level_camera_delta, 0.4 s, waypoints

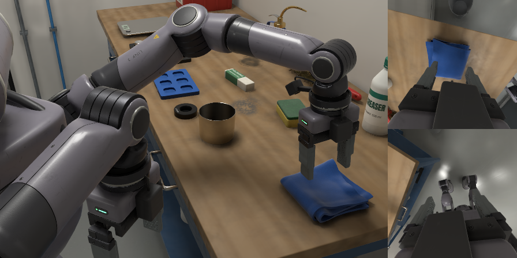R -91 450 412, 0 100 0, -45 0 -90, 94. L 240 489 644, 9 100 -3, -94 7 -35, 70. Camera 1464, -1 53 85, 100 2 0

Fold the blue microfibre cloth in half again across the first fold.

R500501500 L538520499492501501474
